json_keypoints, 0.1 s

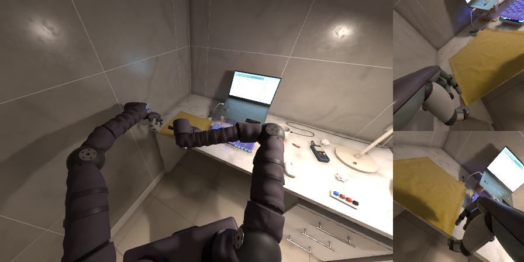R 613 -145 53, 2 -3 -100, 72 -70 4, 17, tips 15 18 140, 15 66 141, 6 35 80, -9 32 70, -22 32 62. L 814 62 53, 3 -3 -100, -72 70 -4, 18, tips 15 -18 140, 15 -66 140, 6 -35 80, -9 -32 70, -23 -32 62. Camera 55 -22 668, 72 -19 -67, -26 -97 0
{"right": {"points": [610.3, -141.6, 173.0, 599.8, -132.1, 52.4, 626.5, -157.9, 53.8], "thumb": [15.5, 18.2, 139.7], "index": [15.1, 65.9, 140.5], "middle": [6.3, 34.9, 80.1], "ring": [-8.8, 32.0, 70.0], "little": [-21.8, 31.7, 62.3]}, "left": {"points": [810.4, 65.4, 173.1, 800.4, 75.2, 52.4, 827.6, 48.7, 54.0], "thumb": [15.2, -17.6, 139.6], "index": [15.3, -66.1, 140.3], "middle": [6.4, -35.0, 80.0], "ring": [-9.2, -32.4, 69.8], "little": [-22.6, -31.8, 62.5]}}

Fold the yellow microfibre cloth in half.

{"right": {"points": [612.8, -143.7, 138.1, 602.5, -133.9, 17.5, 629.2, -159.6, 18.9], "thumb": [14.9, 17.5, 139.7], "index": [15.2, 65.8, 140.5], "middle": [6.3, 35.0, 79.5], "ring": [-8.8, 32.4, 69.4], "little": [-21.8, 31.7, 62.4]}, "left": {"points": [813.0, 66.4, 138.0, 802.9, 76.2, 17.3, 830.4, 49.8, 18.9], "thumb": [15.3, -17.1, 139.9], "index": [15.2, -66.6, 139.9], "middle": [6.4, -34.6, 80.0], "ring": [-9.3, -32.2, 69.4], "little": [-22.6, -31.7, 62.5]}}
